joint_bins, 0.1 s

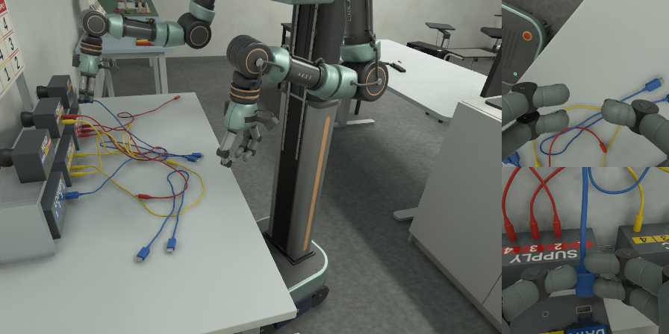R joints 13 10 90 13 -87 -75, 553 -290 152, 28 5 -96, 24 96 12, 8, tips 0 -15 130, 12 7 131, -12 13 131. L joints -14 13 124 13 -105 -149, 353 273 171, 8 -1 -100, 92 39 7, 24, tips 0 21 129, 12 -20 131, -12 -20 130. Torso joints 887. Base. Camera 715 838 580, -49 -69 -53, -83 56 5

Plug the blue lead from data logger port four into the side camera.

128 128 128 128 128 128 0 128 126 130 128 130 130 128 130 130 128 128 128 128 128 128 48 128 128 128 128 128 128 128 128 128 128 128 128 128
